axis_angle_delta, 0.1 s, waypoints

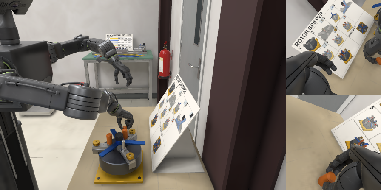R 460 77 32, 0 0 -100, 87 49 0, 16, tips 13 22 104, 21 50 106, 5 51 105, -8 34 55, -18 33 50. L 445 218 215, 0 0 -100, -91 42 0, 51, tips 12 -7 104, 20 -71 105, 5 -71 105, -8 -34 55, -18 -33 50. Base. Camera 535 -759 542, 1 93 -38, 100 -2 -1

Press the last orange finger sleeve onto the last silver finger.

right position: 0.0 0.0 0.0; gripper: 1.2; thumb: 0.0 0.2 0.0; index: 0.0 -0.2 -0.1; middle: 0.0 -0.4 0.0; little: 0.1 0.0 -0.1
left position: 0.0 0.1 -0.1; rotation: 0.09 -0.40 -0.91 0.2; thumb: 0.0 -0.1 0.0; index: 0.0 0.0 0.0; ring: 0.0 0.0 0.0; little: 0.0 0.0 0.0
base: 0.0 0.0 0.0
